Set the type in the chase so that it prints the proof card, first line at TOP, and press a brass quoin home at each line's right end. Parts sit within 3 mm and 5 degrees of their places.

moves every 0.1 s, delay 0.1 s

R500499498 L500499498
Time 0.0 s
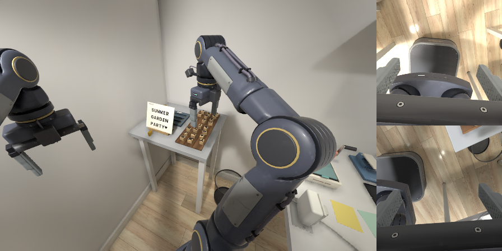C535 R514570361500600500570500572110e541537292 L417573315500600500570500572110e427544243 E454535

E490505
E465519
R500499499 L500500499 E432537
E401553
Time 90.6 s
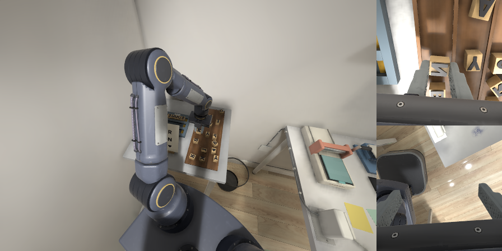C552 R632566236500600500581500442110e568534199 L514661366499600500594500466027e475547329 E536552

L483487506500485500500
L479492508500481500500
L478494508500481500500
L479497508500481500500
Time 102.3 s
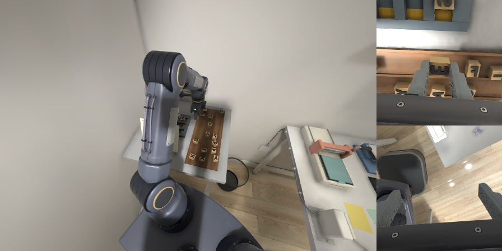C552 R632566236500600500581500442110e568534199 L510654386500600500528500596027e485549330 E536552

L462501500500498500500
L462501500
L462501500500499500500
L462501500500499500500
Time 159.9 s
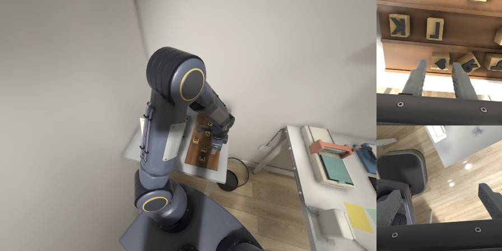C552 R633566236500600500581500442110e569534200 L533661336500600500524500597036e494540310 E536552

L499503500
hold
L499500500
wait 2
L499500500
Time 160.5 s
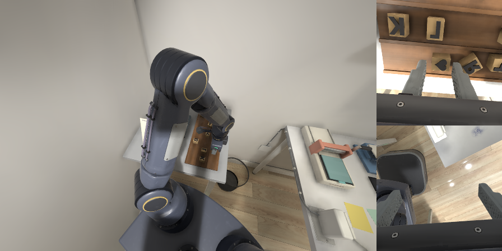C552 R632566236500600500581500442110e568534199 L533662336500600499524500597036e495540311 E536552

L499501500
L499503500
L499505499
L500507499
L500507500
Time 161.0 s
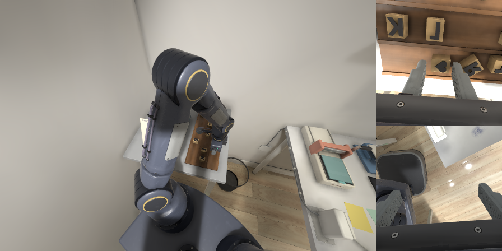C552 R632566236500600500581500442110e568534199 L533664336500600499524501597036e496541311 E536552

L499504500
hold
hold
hold
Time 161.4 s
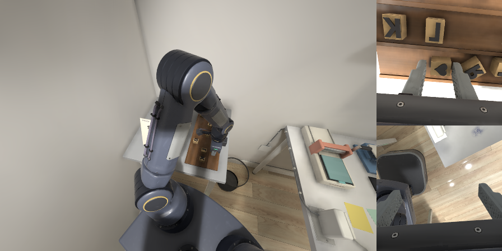C552 R632566236500600500581500442110e568534199 L533666336500600499524501597036e498542312 E536552

L499500500500499500487
hold
hold
hold
hold
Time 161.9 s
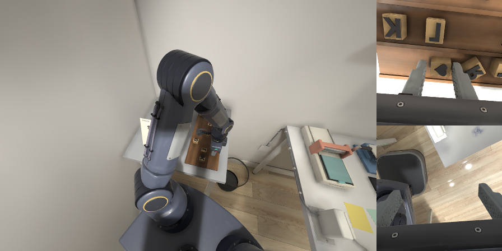C552 R632566236500600500581500442110e568534199 L533666336500600499523501597036e498542312 E536552

hold
hold
L500499499501501500495
hold
L499499500500500500500
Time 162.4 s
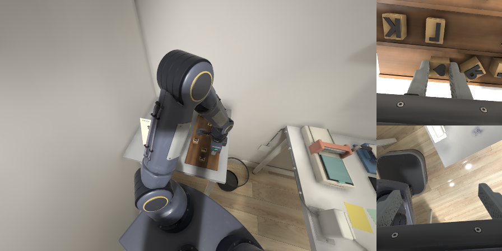C552 R632566236500600500581500442110e568534199 L533666336500600500523500597027e498542312 E536552

hold
L499500500
hold
L499498499
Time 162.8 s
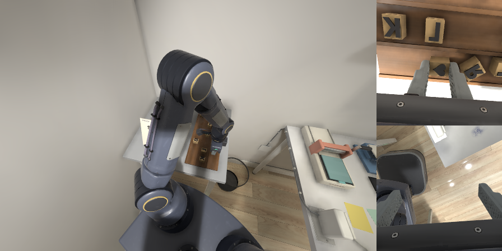C552 R632566236500600500581500442110e568534199 L533666336500600500523500597027e498542312 E536552

L499494499
L498487499
L498479499
L495477505
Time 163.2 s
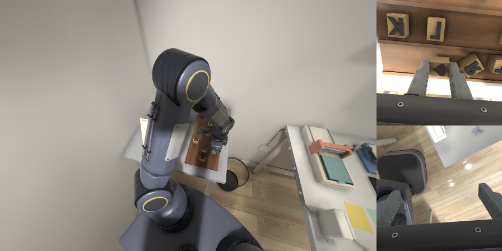C552 R632566236500600500581500442110e568534199 L533662336500600500523500597027e496540311 E536552

L488482517
L482490525
L478494528
L475496527
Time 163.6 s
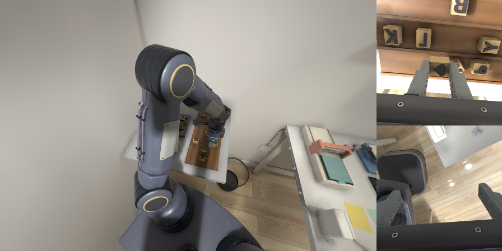C552 R633566236500600500581500442110e569534200 L528656344500600500523500597027e489538310 E536552

L475497526
L474498526
L474499525
L473499524
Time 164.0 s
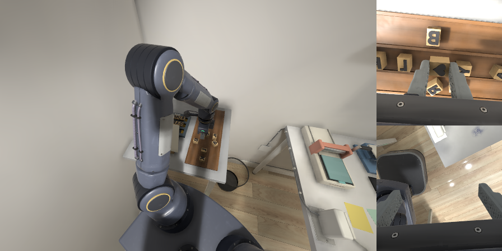C552 R632566236500600500581500442110e569534199 L517655355500600500523500597027e483539314 E536552

L471499523e485503510
L470499523
L470499521
L469500519
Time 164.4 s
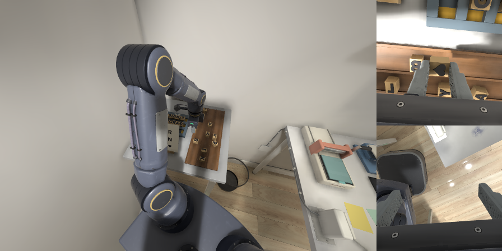C552 R632566236500600500581500442110e569534199 L504655366500600500523500597027e476540318 E536552

L469499517
L467499516
L467500514
L466500512
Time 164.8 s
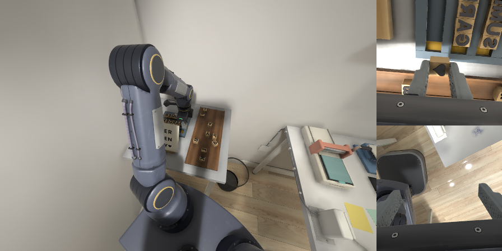C552 R632566236500600500581500442110e569534199 L492655372500600500523500597027e473541320 E536552

L465500510
L464500509
L463501507500501500500
L463502504
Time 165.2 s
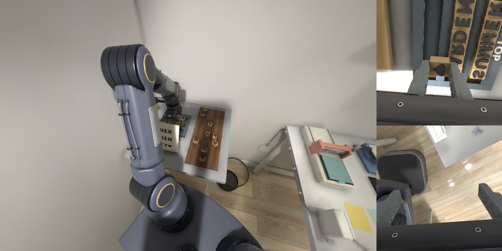C552 R633566236500600500581500442110e569534199 L478655376500600500523500597027e468542321 E536552

L464502501
L466503500
L469504499
L477508499
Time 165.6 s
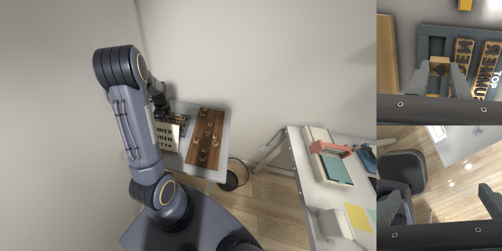C552 R633566236500600500581500442110e569534199 L463657377500600499524500597027e463543322 E536552

L489512498
L496513498
L499510499
L500505499
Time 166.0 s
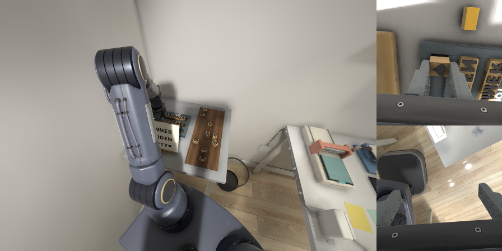C552 R633566236500600500581500442110e569534199 L459661377500600499524501597027e462544324 E536552

hold
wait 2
L500500499
L501500499500501500500
L501502499
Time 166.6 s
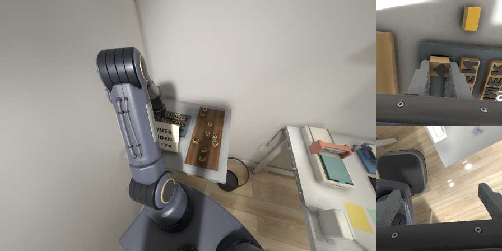C552 R633566236500600500581500442110e569534199 L459663377500600500524500597027e462545325 E536552

L501503500
L500504499
L500504499
L500504499
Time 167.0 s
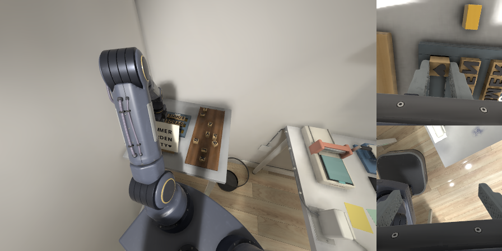C552 R633566236500600500581500442110e569534199 L459664377500600499525501597027e462546326 E536552

L499504500
hold
L498500499
hold
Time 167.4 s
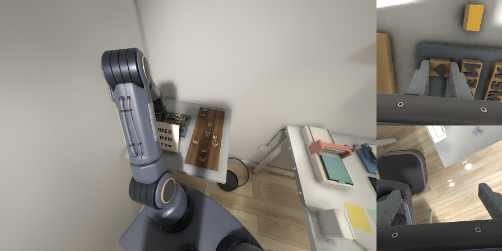C552 R633566236500600500581500442110e569534199 L459666377500600499525501597027e463546327 E536552

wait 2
L500500499500500500514
L500500499500500500509
hold
L499499499
hold
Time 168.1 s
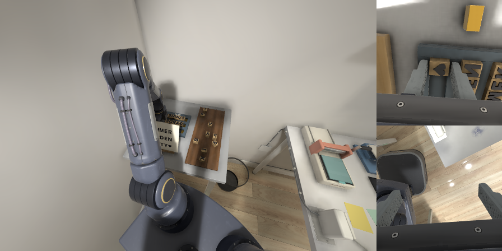C552 R633566236500600500581500442110e569534199 L459666377500600499525501597040e463546327 E536552

hold
hold
hold
hold
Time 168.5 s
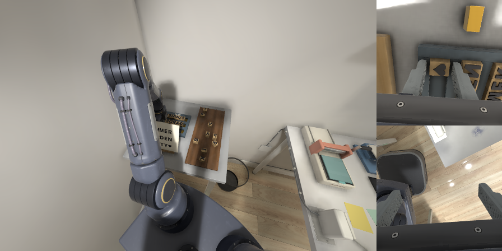C552 R633566236500600500581500442110e569534199 L459666377500600499525501597036e462546327 E536552

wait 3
L500496499
L501491499
L504485500501501500500
L510482500501502500500
L521485499500505500500
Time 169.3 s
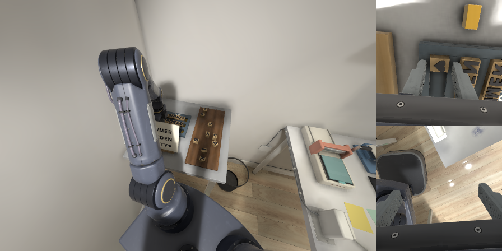C552 R633566236500600500581500442110e569534199 L460661377500600500526500597036e462544324 E536552

L530490499500509500500
L535494499500514500500
L534497499500517500500
L531498498500519500500
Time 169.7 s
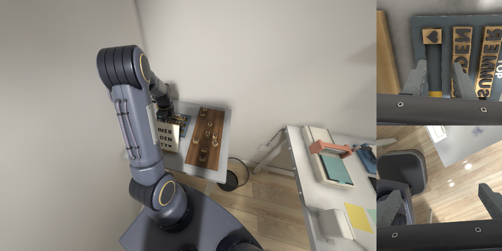C552 R633566236500600500581500442110e569534199 L471658377500600500537500593036e465543322 E536552

L527497497500519500500
L525497496500519499500
L521498496500519499500
L520498497500519500500
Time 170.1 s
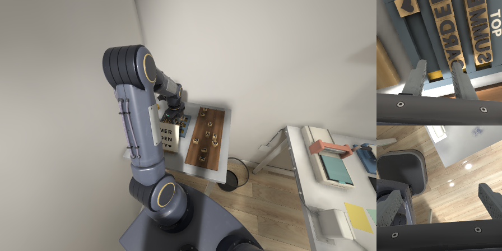C552 R633566236500600500581500442110e569534199 L483657376500600500561500579036e467543323 E536552

L519499498500519500500
L517499498500519500500
L516499497500519500500
L516499497500519500500
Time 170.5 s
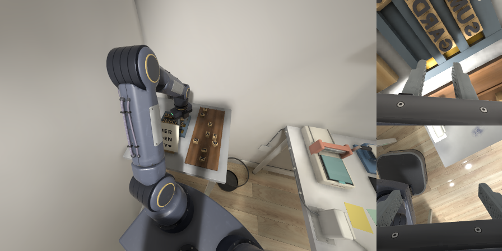C552 R633566236500600500581500442110e569534199 L492657375500600500583500556036e469543324 E536552

L514500497500518500500
L514500497500519500500
L513500497500519499500
L513499497500519499500
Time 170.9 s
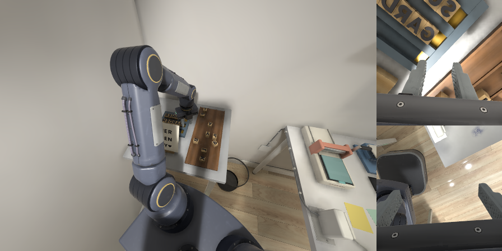C552 R632566236500600500581500442110e569534199 L498657374499600500594501534036e471544325 E536552

L513499497500518500500
L513499496500519500500
L512499496500519500500
L510500496500519500500
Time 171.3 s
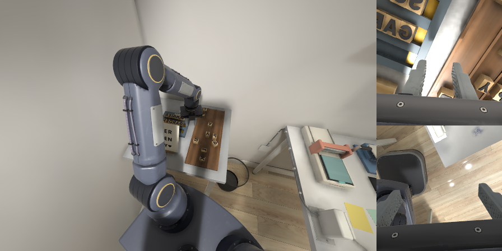C552 R633566236500600500581500442110e569534199 L504657373500600500600500507036e471545326 E536552

L511500496500519500500
L510499496500519500500
L510499496500519500500
L509500496500519500500
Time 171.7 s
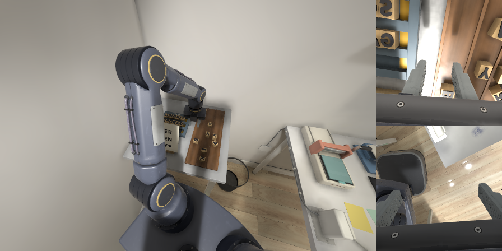C552 R632566236500600500581500442110e569534199 L508657372500600500598500479036e472545326 E536552

L509500497500519500500
L509499497500519500500
L509499496500519500500
L508500495500519500500
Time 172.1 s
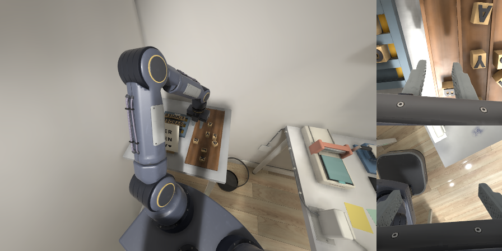C552 R632566236500600500581500442110e569534199 L512657371500600500588500453036e473546328 E536552

L508500495500519500500
L508500496500519499500
L507500497500519499500
L507500497500519500500
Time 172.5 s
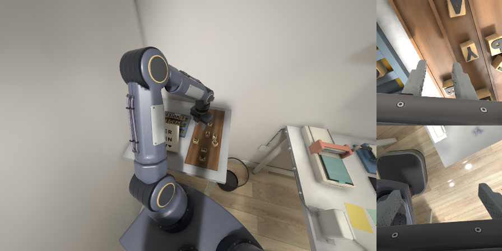C552 R632566236500600500581500442110e569534199 L516657369500600500572500430036e473547329 E536552

L507501496500519500500
L507501496500519500500
L507501496500519500500
L507500495500519500500
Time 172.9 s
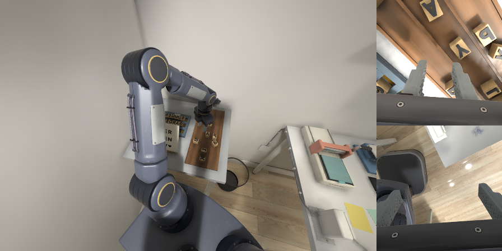C552 R632566236500600500581500442110e568534199 L519657368500600500549500413036e473548330 E536552

L506500495500518500500
L506500496500519500500
L507500496500519500500
L507501496500519500500e498504505
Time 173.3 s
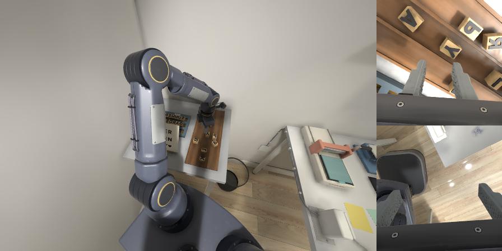C552 R632566236500600500581500442110e568534199 L522658366500600500524500403036e474549331 E536552

L506501495500519500500
L505502495500519500500
L505502495500519499500
L504505496500516499500
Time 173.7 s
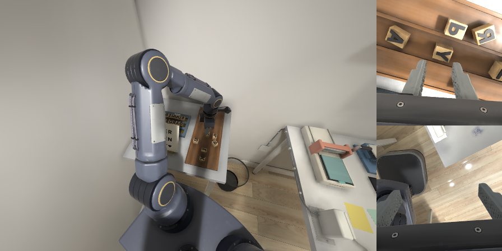C552 R632566236500600500581500442110e569534199 L525658364499600500495500400036e473550333 E536552

L503509497500513500500
L501514498500507500500
L500516499
L499512499
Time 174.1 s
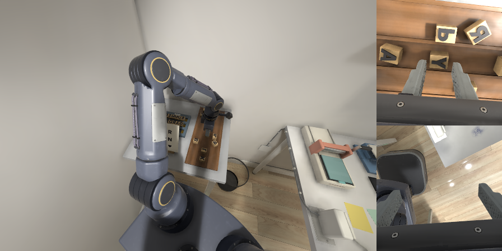C552 R633566236500600500581500442110e569534199 L527662363500600500477500403036e475552336 E536552

L500507499
L500503500
hold
hold
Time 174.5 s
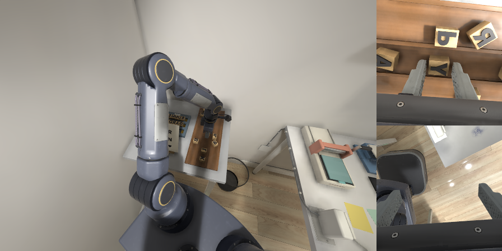C552 R632566236500600500581500442110e569534199 L527666363500600500477500403036e476554337 E536552

hold
L499499499500500500487
hold
hold
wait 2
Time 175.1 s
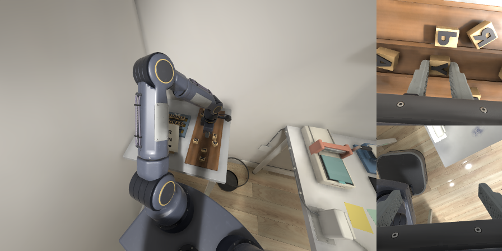C552 R632566236500600500581500442110e569534199 L527666363500600500477500403027e476554337 E536552

hold
L499499500500500500495
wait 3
L500496499
L500491499
L500483499
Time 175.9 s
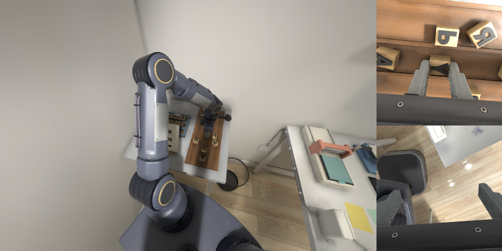C552 R632566236500600500581500442110e568534199 L527665363500600500477500403027e476554337 E536552

L498478499500499500500
L495481500500492500500
L493488502500485500500
L492494504500482500500
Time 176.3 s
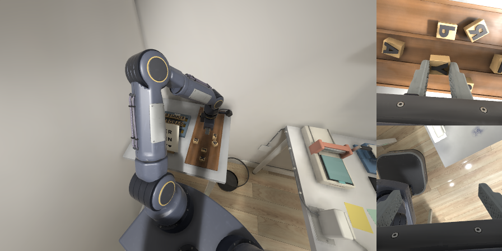C552 R632566236500600500581500442110e569534199 L526658363500600500484500401027e473550333 E536552

L492497504500481500500
L492498503500481500500
L492498503500481500500
L491497503500481500500
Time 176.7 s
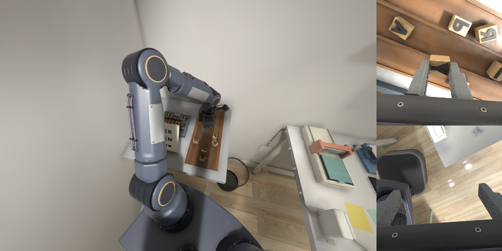C552 R632566236500600500581500442110e569534199 L523657365500600500512500401027e472549331 E536552

L491497503500481500500
L491498502500481500500
L492498502500481500500
L491498503500481500500
